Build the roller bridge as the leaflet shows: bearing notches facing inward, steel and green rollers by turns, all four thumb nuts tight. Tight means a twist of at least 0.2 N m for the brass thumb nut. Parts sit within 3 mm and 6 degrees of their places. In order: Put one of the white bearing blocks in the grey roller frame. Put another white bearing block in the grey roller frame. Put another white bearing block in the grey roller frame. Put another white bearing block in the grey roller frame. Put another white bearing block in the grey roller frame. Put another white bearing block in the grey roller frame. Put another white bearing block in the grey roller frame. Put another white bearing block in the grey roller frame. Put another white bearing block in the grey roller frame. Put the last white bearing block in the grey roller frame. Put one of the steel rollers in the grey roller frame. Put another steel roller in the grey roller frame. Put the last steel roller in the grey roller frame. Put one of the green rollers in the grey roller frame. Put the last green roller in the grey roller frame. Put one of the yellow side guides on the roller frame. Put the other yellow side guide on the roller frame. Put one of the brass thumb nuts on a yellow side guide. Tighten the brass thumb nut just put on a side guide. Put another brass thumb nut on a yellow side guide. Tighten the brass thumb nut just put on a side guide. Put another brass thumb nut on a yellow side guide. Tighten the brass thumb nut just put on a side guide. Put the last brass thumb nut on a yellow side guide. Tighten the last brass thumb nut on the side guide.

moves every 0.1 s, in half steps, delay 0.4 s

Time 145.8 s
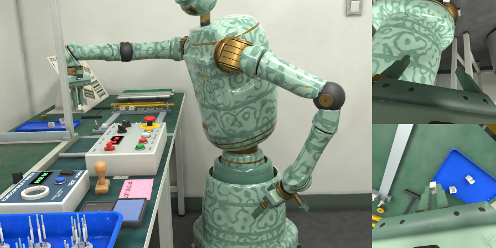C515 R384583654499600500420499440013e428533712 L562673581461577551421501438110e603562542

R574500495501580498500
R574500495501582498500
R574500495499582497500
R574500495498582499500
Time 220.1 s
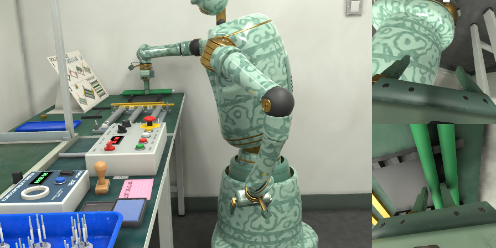C515 R442597788500600500505500600030e513537777 L547673584492577563401501486110e562562529

R500500496
hold
hold
hold
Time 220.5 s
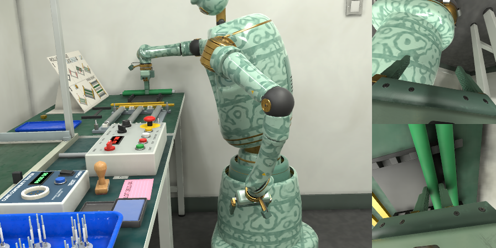C515 R442597789500600500505500600024e513537777 L547673584492577563401501486110e562562529

R499488497
R501474498
R500448496
R502434497
R500436493500498500500
R498448484500494500500
R495468459500484500500
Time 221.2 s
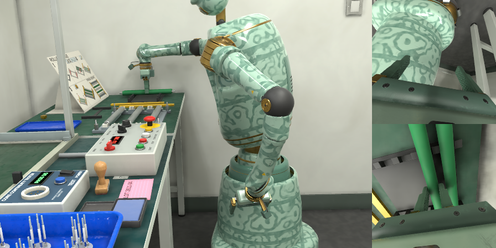C515 R442595788500600500505500600024e513536777 L547673584492577563401501486110e562562529

R493486429500474500500
R491494406500464500500
R489496391500458500500
R489496384498454499500
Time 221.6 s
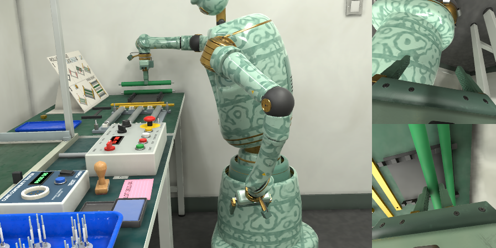C515 R442582786500600500502500600024e514531777 L547673584492577563401501486110e562562529

R489496381498454499500
R490498379500456500500
R491498380500456500500
R489498381498454499500
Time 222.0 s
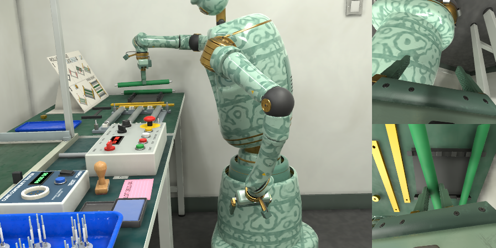C515 R440581767499600500477499597024e512531776 L547673584492577563401501486110e562562529

R487498383498454499500
R489496381499456502500
R489494381499456502500
R489496384500456500500
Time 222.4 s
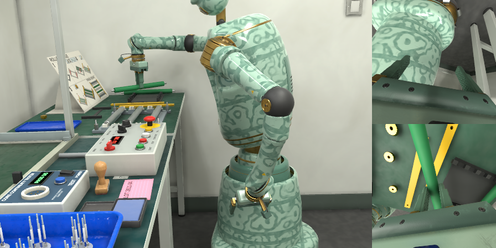C515 R438581741500600501445499583024e503531770 L547673584492577563401501486110e562562529

R492498383500456500500
R494498384499456502500
R491498388499456502500
R492498395500458500500
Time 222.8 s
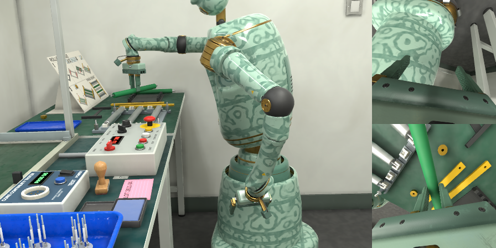C515 R435581715500600500419500559024e491532759 L547673584492577563401501486110e562562529

R492500405500464500500
R494512432499476502500
R497526460499486502500
R498532484
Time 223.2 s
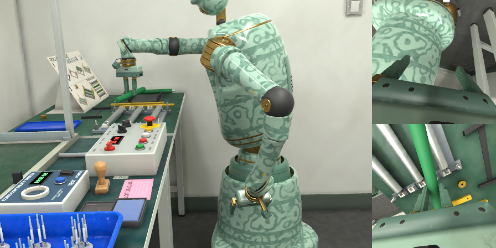C515 R433581689500600500404500528024e481533742 L547673584492577563401501486110e562562529

R499528497499498502500
R500514500
R502502501
hold
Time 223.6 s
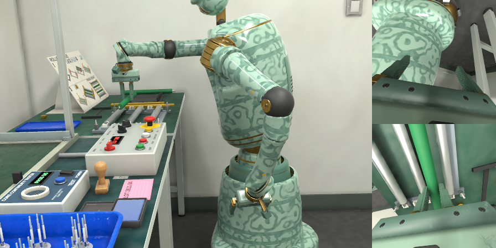C515 R431584673500600500400500508024e476536729 L547673584492577563401501486110e562562529

hold
hold
hold
hold
